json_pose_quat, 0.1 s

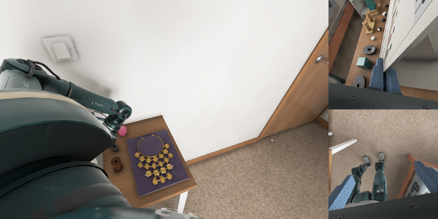R 373 -242 463, 0 0 -100, 0 -100 0, 110. L 152 494 135, -80 6 -60, 43 75 -50, 3. Base. Head 42 42. Camera 91 56 672, 55 50 -67, 67 -74 0
{"right": {"position": [0.373, -0.242, 0.463], "rotation": [0.000, -1.000, 0.000, 0.000], "gripper": 0.110}, "left": {"position": [0.152, 0.494, 0.135], "rotation": [0.426, -0.326, -0.833, 0.133], "gripper": 0.003}, "base": [0.000, 0.000, 0.000], "head": [0.733, 0.733]}

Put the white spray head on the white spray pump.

{"left": {"position": [0.145, 0.482, 0.135], "rotation": [0.427, -0.328, -0.832, 0.132], "gripper": 0.000}, "head": [0.732, 0.733]}
